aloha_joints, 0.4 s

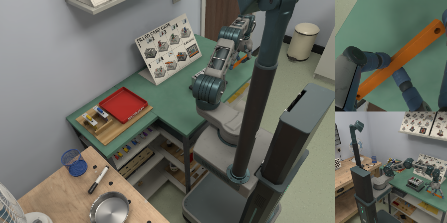R joints 4 72 56 52 -1 69 -70, 364 -532 908, 2 -6 -100, 100 -7 3, 10, tips 0 -14 156, 97 0 156, 0 15 157, -99 0 156. Torso joints 591. Base. Camera -245 646 1819, 52 -45 -72, -72 -69 -8
[0.067, 1.250, 0.974, 0.900, -0.016, 1.205, -1.229, 0.06, 0.000, -0.014, 0.156, 0.097, 0.000, 0.156, 0.000, 0.015, 0.157, -0.099, 0.000, 0.156, 0.591, 0.000, 0.000, 0.000]

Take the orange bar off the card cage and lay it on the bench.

[0.144, 1.158, 1.096, 0.844, 0.011, 1.203, -1.239, 0.00, 0.000, 0.001, 0.148, 0.097, 0.000, 0.156, 0.000, -0.008, 0.142, -0.098, 0.000, 0.156, 0.592, 0.000, 0.000, 0.000]
